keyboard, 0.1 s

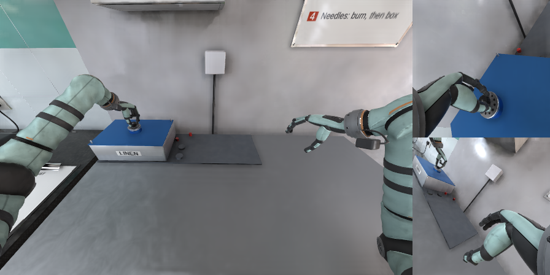R 279 259 329, -26 94 21, -39 -30 87, 62, tips 13 2 105, 18 77 105, 3 77 105. L -314 307 509, 0 100 0, -28 0 -96, 5, tips 10 -25 107, 22 -47 104, 6 -37 58. Base. Head 1 27. Camera 447, 0 61 80, 100 1 0

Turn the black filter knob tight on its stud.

L> x1 thumb -1 2 0 index 3 -1 0
